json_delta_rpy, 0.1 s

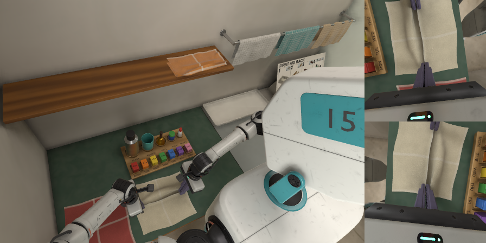R 319 73 777, 2 21 -98, 100 -9 0, 4. L 336 269 779, -2 -21 -98, -100 9 0, 2. Base. Camera 39 354 1792, 50 -37 -79, -47 -88 12

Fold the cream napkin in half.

{"right": {"position": {"x": -0.2, "y": -0.5, "z": 2.0}, "rotation": {"roll": 0.2, "pitch": 0.0, "yaw": 0.1}, "grip": 0.00}, "left": {"position": {"x": 0.0, "y": 0.4, "z": 1.2}, "grip": 0.00}}
